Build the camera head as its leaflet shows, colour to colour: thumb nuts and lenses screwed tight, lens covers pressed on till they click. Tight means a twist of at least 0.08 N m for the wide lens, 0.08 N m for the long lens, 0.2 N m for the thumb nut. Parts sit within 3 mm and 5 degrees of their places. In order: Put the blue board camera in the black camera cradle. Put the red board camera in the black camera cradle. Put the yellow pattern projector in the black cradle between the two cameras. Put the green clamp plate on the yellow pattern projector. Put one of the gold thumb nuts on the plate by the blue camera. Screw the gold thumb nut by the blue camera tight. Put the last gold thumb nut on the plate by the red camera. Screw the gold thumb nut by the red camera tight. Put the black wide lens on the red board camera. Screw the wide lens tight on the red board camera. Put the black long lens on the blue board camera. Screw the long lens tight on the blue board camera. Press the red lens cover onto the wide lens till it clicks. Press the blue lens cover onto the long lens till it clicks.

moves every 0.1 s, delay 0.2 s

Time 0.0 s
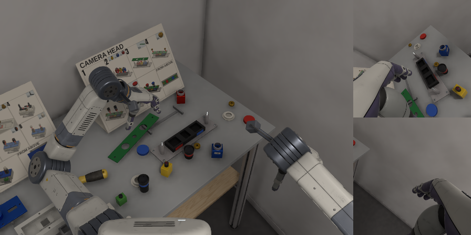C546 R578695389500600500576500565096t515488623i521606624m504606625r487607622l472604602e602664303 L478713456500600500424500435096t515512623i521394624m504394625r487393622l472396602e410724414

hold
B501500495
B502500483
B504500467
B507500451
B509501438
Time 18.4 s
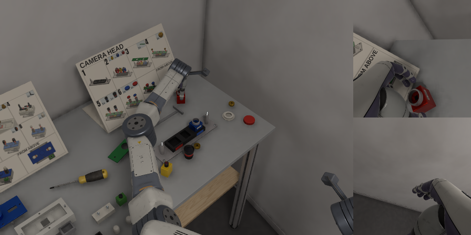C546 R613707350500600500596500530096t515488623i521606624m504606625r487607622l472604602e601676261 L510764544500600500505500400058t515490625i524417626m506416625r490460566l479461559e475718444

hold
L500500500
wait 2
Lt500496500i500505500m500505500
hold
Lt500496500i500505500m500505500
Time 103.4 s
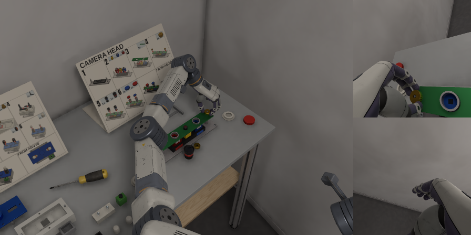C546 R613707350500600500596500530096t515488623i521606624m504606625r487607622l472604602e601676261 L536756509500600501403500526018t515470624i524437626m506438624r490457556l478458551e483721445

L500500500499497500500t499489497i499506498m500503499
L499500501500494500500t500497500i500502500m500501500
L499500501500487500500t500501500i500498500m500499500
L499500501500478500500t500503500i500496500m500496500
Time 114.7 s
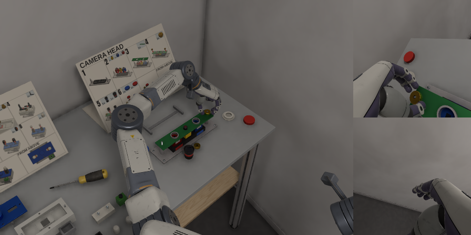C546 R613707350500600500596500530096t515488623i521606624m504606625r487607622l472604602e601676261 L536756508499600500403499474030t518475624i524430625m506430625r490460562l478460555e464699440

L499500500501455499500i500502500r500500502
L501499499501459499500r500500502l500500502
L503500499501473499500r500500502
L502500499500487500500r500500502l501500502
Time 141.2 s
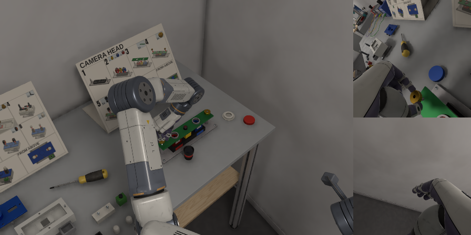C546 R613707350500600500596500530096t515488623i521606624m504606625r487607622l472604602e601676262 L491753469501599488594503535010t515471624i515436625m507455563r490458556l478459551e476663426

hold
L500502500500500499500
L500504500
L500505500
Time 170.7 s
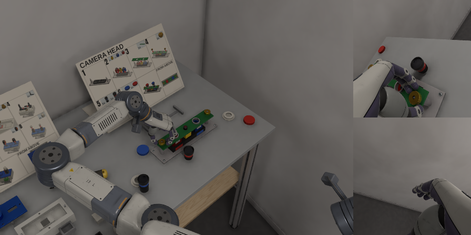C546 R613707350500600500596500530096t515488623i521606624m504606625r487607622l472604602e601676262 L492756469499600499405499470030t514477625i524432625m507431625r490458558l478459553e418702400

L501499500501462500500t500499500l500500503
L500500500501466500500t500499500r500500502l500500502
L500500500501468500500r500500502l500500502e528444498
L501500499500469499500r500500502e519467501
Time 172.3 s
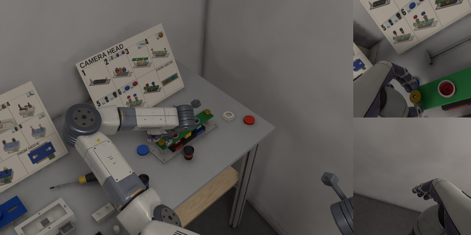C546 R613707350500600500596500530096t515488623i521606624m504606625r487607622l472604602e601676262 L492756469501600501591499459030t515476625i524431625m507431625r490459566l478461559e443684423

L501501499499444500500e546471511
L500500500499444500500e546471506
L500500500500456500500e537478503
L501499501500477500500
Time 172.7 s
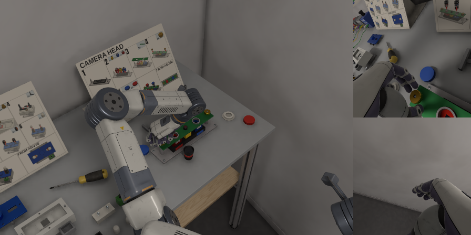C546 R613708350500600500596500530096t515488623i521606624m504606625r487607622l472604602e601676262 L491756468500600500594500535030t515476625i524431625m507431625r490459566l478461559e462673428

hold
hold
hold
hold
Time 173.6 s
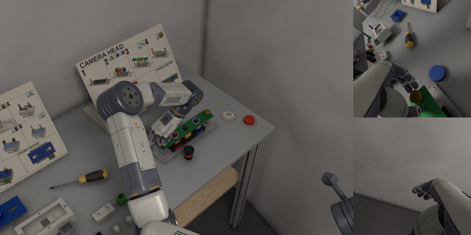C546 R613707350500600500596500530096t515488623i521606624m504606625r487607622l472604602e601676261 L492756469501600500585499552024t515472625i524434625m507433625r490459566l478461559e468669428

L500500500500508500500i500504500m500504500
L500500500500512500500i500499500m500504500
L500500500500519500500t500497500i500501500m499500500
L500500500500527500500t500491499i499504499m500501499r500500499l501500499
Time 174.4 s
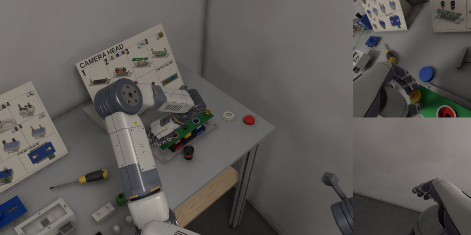C546 R613707350500600500596500530096t515488623i521606624m504606625r487607622l472604602e601676261 L492756469500600500600499492019t516470624i524436625m506437625r490459563l479461557e465663422

L500499500500559500500t500488497m500506498l501500498
L501500500500559500500t500487497i499509497r500500497l500500498
L501499500500560499500l500500498
L501499500500558499500m500506498r500499497l500500498
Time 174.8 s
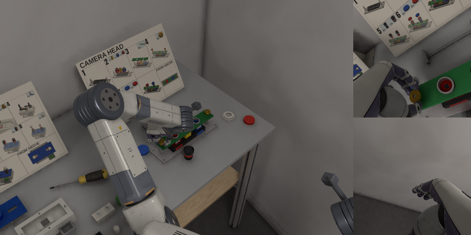C546 R613707350500600500596500530096t515488623i521606624m504606625r487607622l472604602e601676261 L491756469500600499562499421018t515470624i524437625m506438625r490460560l479460555e453658410

L501500499501550499500l500499498e467506471
L501500499501542500500
L501500499500538500500m500507497r500499498l500499499e479509484
L501500499500534500500e476516488
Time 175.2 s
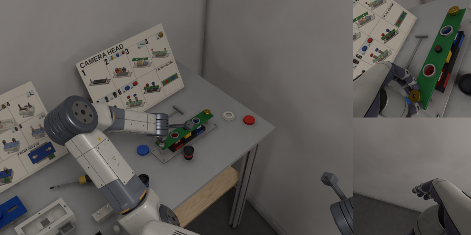C546 R613707350500600500596500530096t515488623i521606624m504606625r487607622l472604602e601676261 L491756469500600500495500400018t515469624i524436625m506437625r490459558l479460552e441659399

L501500499500531499500e476521492
L501499500500528499500t502488497r499499499l500499499e473529494
L501499500499528499500e466545496
L501500500499530500500
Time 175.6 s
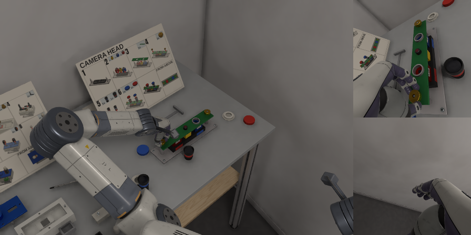C546 R613707350500600500596500530096t515488623i521606624m504606625r487607622l472604602e601676261 L491756469499600500452500412018t515470624i524437625m506437625r490458556l478459551e431666395

L501500499499533500500
L501500499499536500500
L501500499499541500500
L501500499500550500500
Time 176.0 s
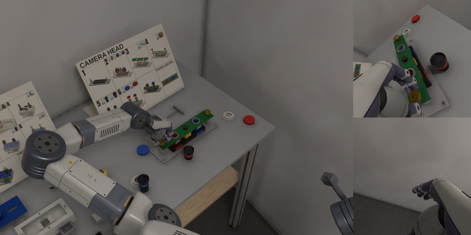C546 R613707350500600500596500530096t515488623i521606624m504606625r487607622l472604602e601676261 L491756469499600500419499441018t515470624i524437625m506437625r489457556l478458551e419689396

L501500499500557500500
L501500499500560500500t503487496
L501500499499550500500
L501499499499528500500
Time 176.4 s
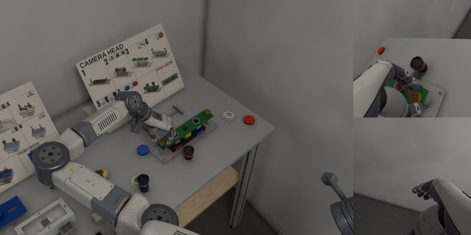C546 R613707350500600500596500530096t515488623i521606624m504606625r487607622l472604602e601676261 L492756469500600501401500511018t515471624i524438625m506438625r489457556l478458551e422708408

hold
L499499498500501501500t501485496i499506499m500504499
hold
L500500499t501488497i499505499m500504499
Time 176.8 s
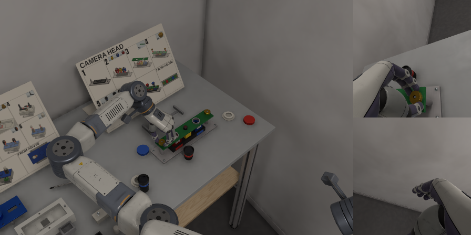C546 R613707350500600500596500530096t515488623i521606624m504606625r487607622l472604602e601676261 L492756469501600500406500535018t516471624i524438625m506439625r489457556l478458551e426709413

L500500499500498501500t501495499i499502499m500502499
L500500499500495501500t501501500i500499499m500500499
L500500499500487501500t501503500i500497500m500497500
L499500499500478501500t501504500i500495500m500495500
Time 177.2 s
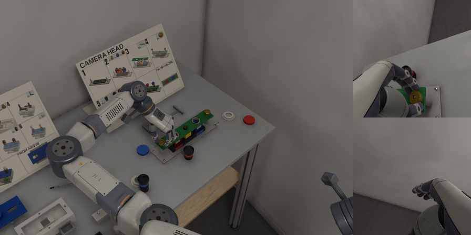C546 R613707350500600500596500530096t515488623i521606624m504606625r487607622l472604602e601676262 L492756469500600500406500533020t515473625i524438625m506438625r489457556l478458551e426709413

L499500499500465500500
L499500500500453500500i500497500m500497500r500500501l500500501
L499500500500448500500t499500500i500498500m500498500r500500503l501502504
L499499500501448500500i500498500m500498500r501503505l500501503
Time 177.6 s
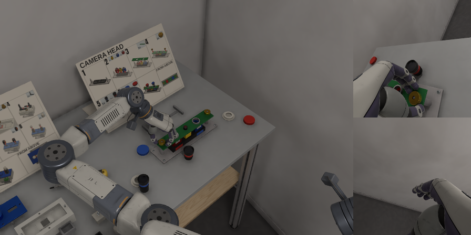C546 R613707350500600500596500530096t515488623i521606624m504606625r487607622l472604602e601676262 L492756469499600500401499489029t516477625i524433625m507433625r489457556l478458551e420705404

L500499500501454500500t499499500r500502506l501502505e505442478
L500499500501462500500r500501503l500500503
L500500501501467500500r500500502l500500503
L500500501501469500500r500500502l500500502
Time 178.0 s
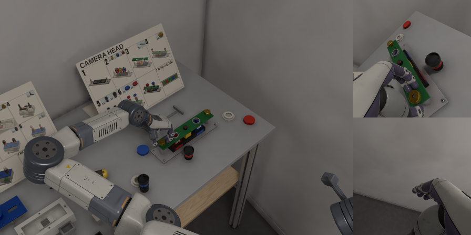C546 R613707350500600500596500530096t515488623i521606624m504606625r487607622l472604602e601676262 L492756468499600499426499433030t515476625i524431625m507431625r490460562l478460556e421684395

L501501499500471499500e535449502
L502501498500472499500r500500502e519476503
L501501499500472499500r500500502l501500501e498506505
L500499502500470500500r500500502e488521509
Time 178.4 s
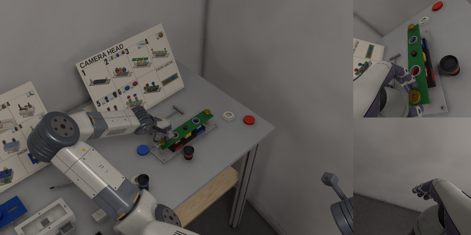C546 R614708350500600500596500530096t515488623i521606624m504606625r487607622l472604602e601676262 L492757468499600499459499409030t515476625i524431625m507431625r490460564l478460558e433665396

L499499502500462500500
L500499501500454500500l500501501
L501500500500448500500
L501501500500445501500
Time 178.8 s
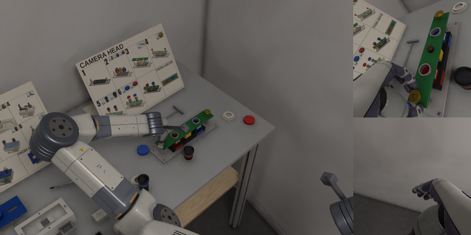C546 R613707350500600500596500530096t515488623i521606624m504606625r487607622l472604602e601676261 L492756469500600499508499400030t515476625i524431625m507431625r490460566l479461559e432671401

L500501501500444501500
L499501500500444501500
L499501500499443500500e532512536
L500501499499444500500
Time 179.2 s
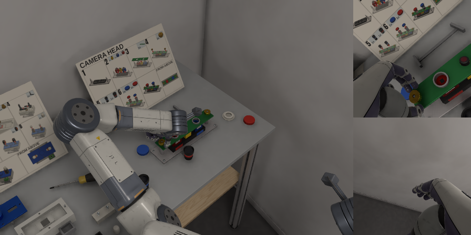C546 R613707350500600500596500530096t515488623i521606624m504606625r487607622l472604602e601676261 L492756469501600501575500433030t515476625i524431625m507431625r490460566l478461560e444673416

L500501499499444500500e529511527
L500501499499444500500e534496518
L499501499499443500500e543480511
L501500499499446500500e546475506
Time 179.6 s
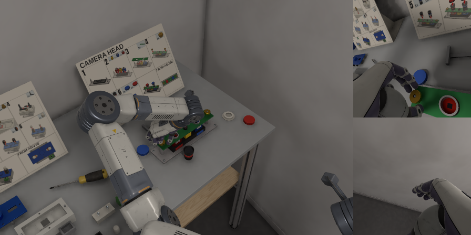C546 R613707350500600500596500530096t515488623i521606624m504606625r487607622l472604602e601676261 L491756469501600501600499504030t515476625i524431625m507431625r490460566l478461560e455675426

L502499500499464500500e532482502
hold
L499500500500497499500
L499500500
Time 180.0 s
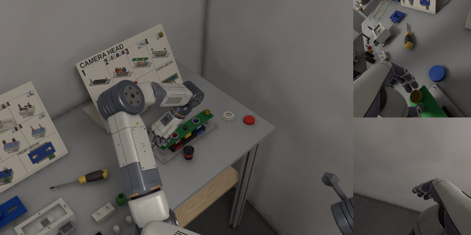C546 R614708350500600500596500530096t515488623i521606624m504606625r487607622l472604602e601676262 L492756469500600500585500553030t515476625i524431625m507431625r490460566l478461560e468669428

hold
L501500500500501500500t500494499i500504500m500504500
L500500501500502500500e505496499
L499500501500503500500t500495500i500504500m500504500e508493498
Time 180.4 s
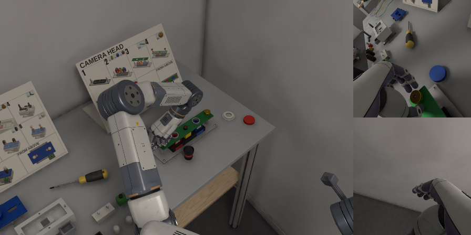C546 R613707350500600500596500530096t515488623i521606624m504606625r487607622l472604602e601676262 L492756468500600500584499554028t515475625i524432625m507432625r490460566l478461560e468668428

L499500500500504501500t500501500i500504500m500504500e509492498
L500500499500506500500i500504500m500504500e506494498
L500500500500509500500i500505500m500504500
L500500500500515500500t500499500i500501500m499500500
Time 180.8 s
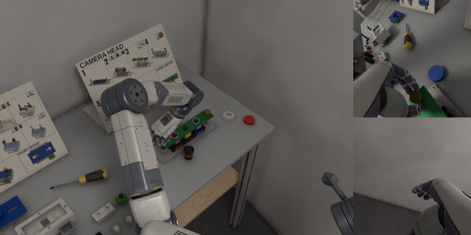C546 R613707350500600500596500530096t515488623i521606624m504606625r487607622l472604602e601676261 L492756469500600500587500549022t515473624i524436625m507437625r490460566l478461560e471666427

L500500500500522500500t500493499i499502499m500501499r500500499l501500499
L500500501500533500500t501488497i499504498m500503498r500500497l501500497
L500500501500545500500i499506498e484491486
L500500500500555500500t500490498m500504499r500500497l501500497
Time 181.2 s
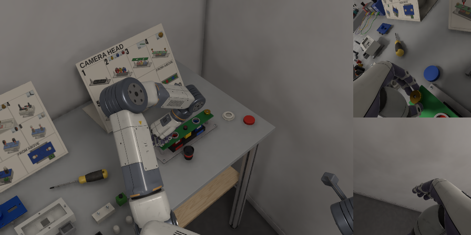C546 R613707350500600500596500530096t515488623i521606624m504606625r487607622l472604602e601676261 L492756469500600500598500521020t516472624i524437625m506438625r490460565l479461559e470663424

L500499500500558500500i499506499m500505499r500500497l501499497
L500499500500559500500t500489497i499507498m500506498
L501500500500559500500t500487497r500500497l500500498
L501500500501559500500t500487496i499508497r500499497l500500498
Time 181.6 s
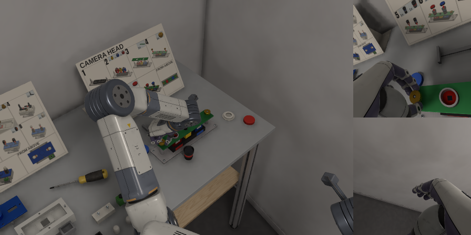C546 R613707350500600500596500530096t515488623i521606624m504606625r487607622l472604602e601676261 L491756469500600499584500445018t516471624i524437625m506438625r490460561l479460555e460658415

L501500499501559500500i499507498m500506498l500500498
L500499499500555500500r500499498l500499498
L500500499500547500500e471505474
L501500500500540499500i498508498m500507497r500499498l500499499e474509481
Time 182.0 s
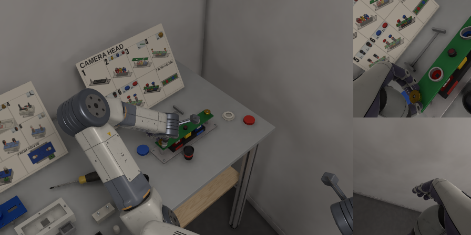C546 R613707350500600500596500530096t515488623i521606624m504606625r487607622l472604602e601676261 L491756469499600500518500402018t516470624i524437625m506437625r490459558l479460553e446657402

L501500500500537499500e471517486
L501500499500533499500e473521490
L500500499500529500500r499499499l500499499e475524493
L500499500500527500500e469536494
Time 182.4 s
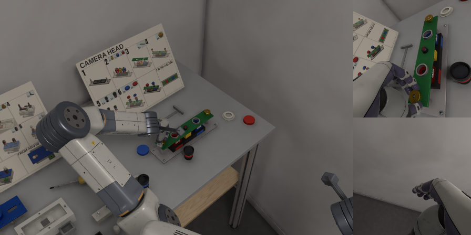C546 R613707350500600500596500530096t515488623i521606624m504606625r487607622l472604602e601676261 L491756469500600500466500406018t515470624i524437626m507437625r490458556l478459552e435662396

L500500500499528500500e462554497
L500500500499531500500
L500500500499535500500
L501500499500538500500
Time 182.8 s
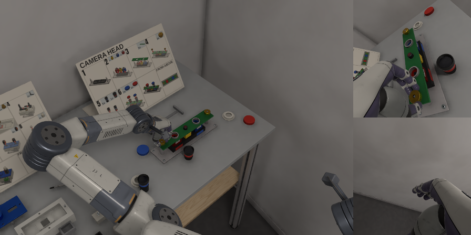C546 R613707350500600500596500530096t515488623i521606624m504606625r487607622l472604602e601676261 L491756469500600500433500426018t515470624i524437626m507437625r490458556l478458551e422681395

L501500499500545500500
L500500499500553501500
L500500499500559501500
L500500499500558500500
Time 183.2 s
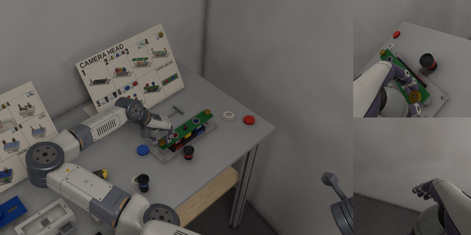C546 R613707350500600500596500530096t515488623i521606624m504606625r487607622l472604602e601676261 L492756469500600500402500478018t515471624i524438626m507437625r490458556l478458551e419703402

L500500499499541500500
L500500499499520500500
L500499499500505501500
hold
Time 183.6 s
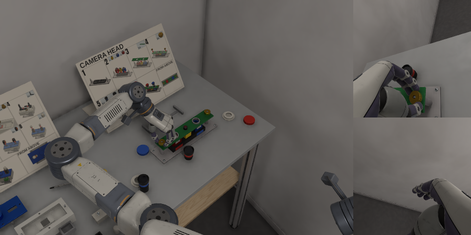C546 R613707350500600500596500530096t515488623i521606624m504606625r487607622l472604602e601676261 L492756469501600500406501534018t515471624i524438625m507438625r490458556l478458551e426710413

hold
L500500499500498501500t500492499i499504499m500504499
L500500499500494501500t500499500i500501500m500501500
L499500499500487500500t500501500i500498500m500498500
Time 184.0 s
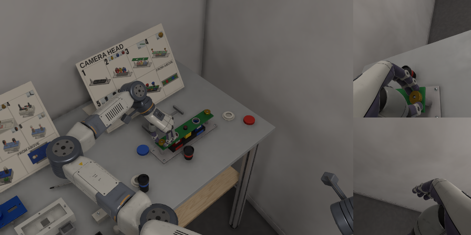C546 R613707350500600500596500530096t515488623i521606624m504606625r487607622l472604602e601676261 L492756469500600500406500534019t515472624i524438625m507438625r490458556l478458551e426710413

L499500500500478500500t500503500i500496500m500496500
L499500500500464500500t501504500i500495500m500495500
L500500500501452500500
L499500499501448500500t500501500i500496500m500497500r500502502l500501501
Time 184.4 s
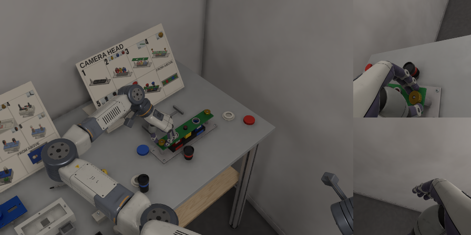C546 R613707350500600500596500530096t515488623i521606624m504606625r487607622l472604602e601676261 L492756469500600499400500505026t515475624i524435626m507434625r490458556l478458551e422707407

L500499499501448500500t500499500m500498500r500502506l501502505
L500499500501455499500r500501505l500501504
L501499501501463499500r500500503l501502504
L500500501501468500500r500500502l501502503
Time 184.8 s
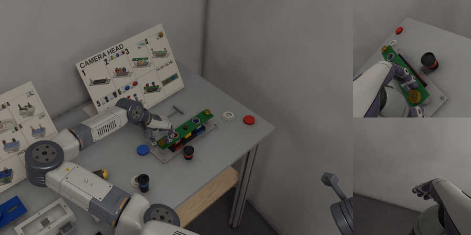C546 R613707350500600500596500530096t515488623i521606624m504606625r487607622l472604602e601676261 L491756469499600500420499440030t515476624i524431626m507431625r490460561l478460555e419690396

L500500500500469500500r500500502l501501503
L501500499500470499500r500500502e529455502
L502500499500471499500r500500502e512486503
L501501500500471500500r500500502l500500501e494514506
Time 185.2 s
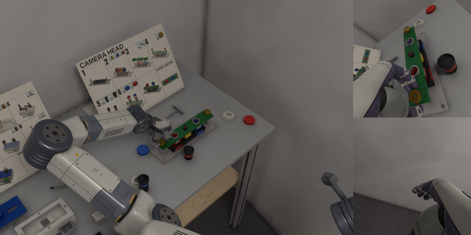C546 R613707350500600500596500530096t515488623i521606624m504606625r487607622l472604602e601676262 L491756469499600500452500412030t515476624i524431626m507431625r490460563l479461558e429669395

L500500501500466500500r500500502l500500501e488529513
L499499501500457500500e498523522
L500499501500450500500r500500501
L501500501500446500500
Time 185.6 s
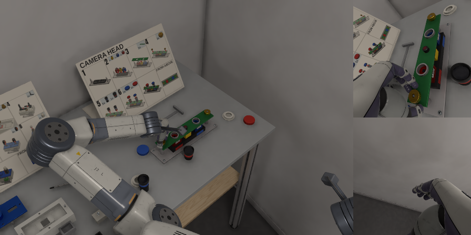C546 R613707350500600500596500530096t515488623i521606624m504606625r487607622l472604602e601676262 L491756469500600500507500400030t515476624i524431626m507431625r490460565l478461559e427676400

L501501501500445501500
L500501500500444501500
L499501500499443501500e535509540
L500501499499443500500
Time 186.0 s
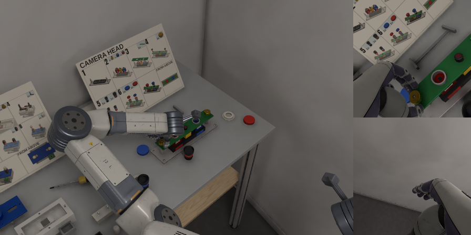C546 R613707350500600500596500530096t515488623i521606624m504606625r487607622l472604602e601676262 L492756469500600501573500432030t515476624i524431626m507431625r490460566l478461559e438678415

L500502499499444500500e534504529
L500501499499445500500e539488520
L499501499498444501500e545476514
L500500499499444500500e547473508
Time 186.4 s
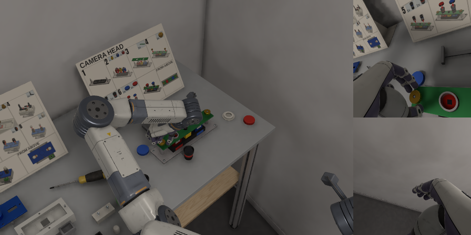C546 R613707350500600500596500530096t515488623i521606624m504606625r487607622l472604602e601676262 L491756469500600501600500492030t515476624i524431626m507431625r490460566l478461559e452678426

L501500500500452500500e540476504
L501499501500472499500
hold
hold
